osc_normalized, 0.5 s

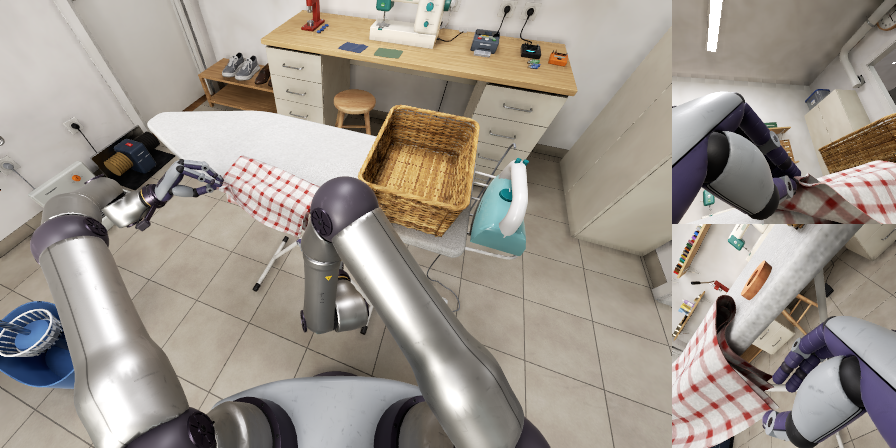R 473 76 809, 58 80 -15, 76 -59 -26, 30, tips 16 28 137, 25 74 138, 5 75 138, -14 76 134. L 582 314 919, 20 -92 -35, -35 26 -90, 0, tips 12 -40 135, 22 -49 136, 6 -53 138, -12 -52 134. Camera 44 0 1436, 61 0 -79, -1 -100 0

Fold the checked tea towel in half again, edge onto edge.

[0.055, 0.120, -0.034, 0.000, 0.000, 0.000, 0.44, 0.000, 0.000, 0.000, 0.000, 0.000, 0.000, 0.000, 0.000, 0.000, 0.000, 0.000, 0.000, 0.000, 0.000, 0.000, 0.000, 0.000, 0.000, 1.00, 0.000, 0.000, 0.000, 0.000, 0.000, 0.000, 0.000, 0.000, 0.000, 0.000, 0.000, 0.000]
